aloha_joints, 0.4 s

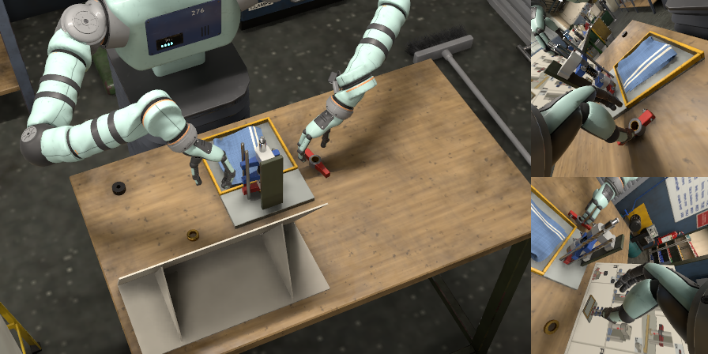R joints 72 51 -37 109 100 -94 24, 526 -96 182, 24 -11 -97, 42 91 0, 40, tips 13 13 104, 18 65 106, 4 66 105. L joints 80 81 -80 115 127 -49 -26, 442 192 58, -1 0 -100, -20 98 0, 48, tips 11 -18 105, 18 -76 106, 2 -81 105. Torso joints 220. Base. Camera 1533 -394 1549, -56 24 -79, 40 92 -1
[1.400, 1.411, -1.402, 2.014, 2.211, -0.859, -0.461, 0.60, 0.011, -0.018, 0.105, 0.018, -0.076, 0.106, 0.002, -0.081, 0.105, 1.265, 0.888, -0.652, 1.905, 1.749, -1.637, 0.424, 0.50, 0.013, 0.013, 0.104, 0.018, 0.065, 0.106, 0.004, 0.066, 0.105, 0.220, 0.000, 0.000, 0.000]

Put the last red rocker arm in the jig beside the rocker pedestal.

[1.355, 1.357, -1.454, 1.972, 2.140, -0.772, -0.516, 0.55, 0.013, -0.015, 0.104, 0.018, -0.074, 0.105, 0.004, -0.076, 0.105, 1.264, 0.888, -0.652, 1.906, 1.748, -1.636, 0.424, 0.50, 0.013, 0.012, 0.104, 0.018, 0.065, 0.106, 0.004, 0.066, 0.105, 0.221, 0.000, 0.000, 0.000]
